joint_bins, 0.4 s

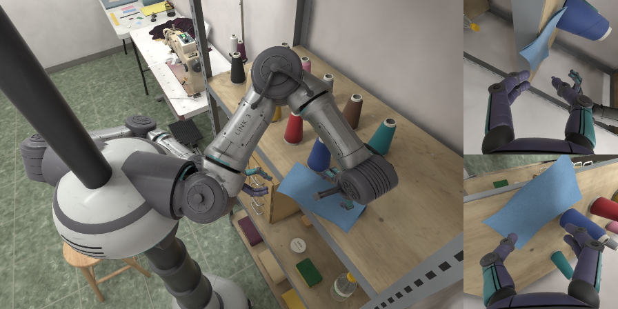R joints 126 13 -91 124 -104 89 6, 160 -411 92, 44 14 -89, 67 60 43, 56, tips 0 -34 96, 8 33 97, -8 33 97. L joints 62 -10 79 104 -4 38 89, 173 -257 34, 15 -96 -22, 36 -15 92, 25, tips 0 19 96, 8 -18 96, -8 -18 97. Torso joints 640. Camera -204 -333 613, 59 25 -77, 30 -95 -8

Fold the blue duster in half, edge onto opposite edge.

112 95 129 125 114 118 124 173 128 128 128 128 128 128 128 128 128 128 128 128 128 128 128 128 78 128 128 128 128 128 128 128 128 128 128
